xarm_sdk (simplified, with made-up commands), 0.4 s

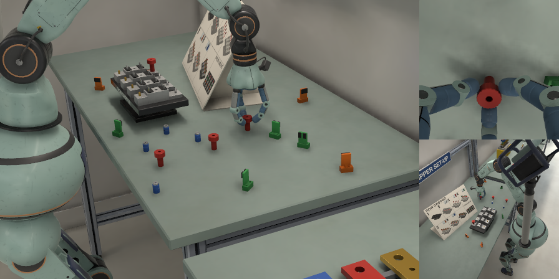R 479 -166 36, 0 0 -100, -3 -100 0, 25, tips 0 -20 146, 17 10 145, -17 10 146. Base. Camera -180 -1578 724, 33 84 -43, 92 -39 -6
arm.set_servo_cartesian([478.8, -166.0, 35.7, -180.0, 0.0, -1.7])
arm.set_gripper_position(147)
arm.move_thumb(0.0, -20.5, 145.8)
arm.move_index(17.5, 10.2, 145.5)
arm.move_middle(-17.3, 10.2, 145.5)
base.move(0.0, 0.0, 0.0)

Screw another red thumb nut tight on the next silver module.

arm.set_servo_cartesian([478.6, -166.0, 35.1, -180.0, -0.1, -1.7])
arm.set_gripper_position(40)
arm.move_thumb(0.0, -12.7, 142.3)
arm.move_index(6.9, 4.1, 140.5)
arm.move_middle(-6.8, 4.2, 140.6)
base.move(0.0, 0.1, 0.0)
